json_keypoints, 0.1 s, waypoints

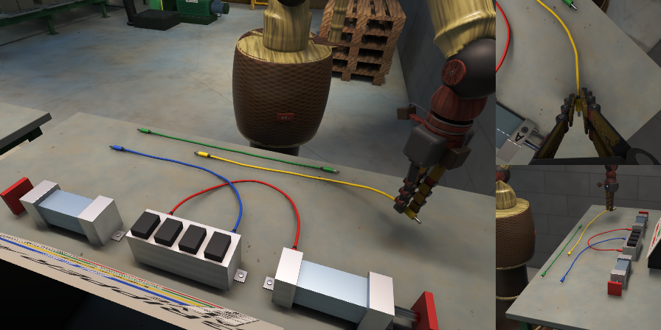R 685 180 88, -1 1 -100, -36 93 1, 12. Camera 1089 -160 518, -78 3 -63, 3 100 2
{"arm": {"points": [686.4, 179.8, 208.5, 690.9, 165.4, 88.3, 679.3, 195.5, 88.6]}}

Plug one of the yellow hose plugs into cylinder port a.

{"arm": {"points": [703.1, 160.1, 209.1, 704.5, 150.5, 89.1, 700.2, 170.2, 89.2]}}
